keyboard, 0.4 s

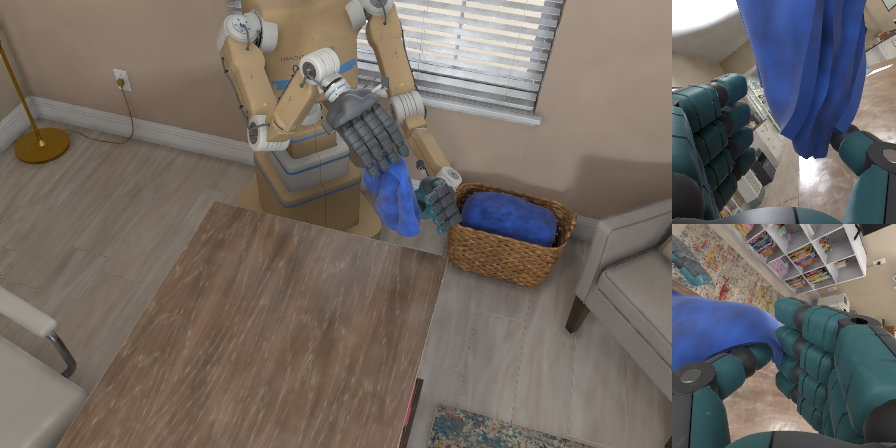R 117 992 1129, 58 53 -62, 1 -77 -64, 0, tips 0 -24 177, 43 2 183, 14 2 183, -14 2 183, -43 2 183. L 224 1218 1152, -39 -34 -86, -82 55 15, 67, tips 0 48 180, 43 -45 183, 14 -45 183, -14 -45 183, -43 -45 183. Camera 2145, 0 73 68, 100 0 0

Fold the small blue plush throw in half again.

R> x1 L> d6 r3
